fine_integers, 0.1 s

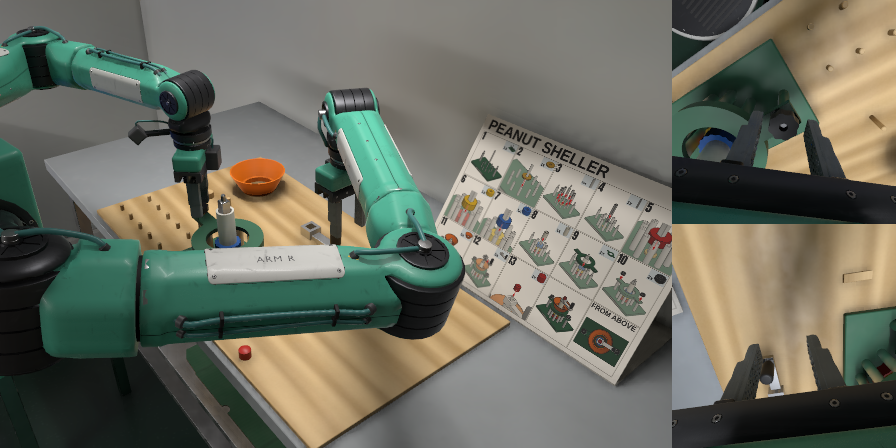R 631 -190 131, 0 0 -100, -99 14 0, 45. L 505 61 127, 0 0 -100, 77 63 0, 42. Camera -71 -777 723, 63 55 -54, 66 -75 1
63112,-19009,13139,-20641,23650,-48,4540,50522,6053,12718,-13418,-28370,20,4221

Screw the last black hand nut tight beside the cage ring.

63108,-19006,13146,-20641,23653,-53,4540,50490,6024,12636,-10247,-29653,25,4221
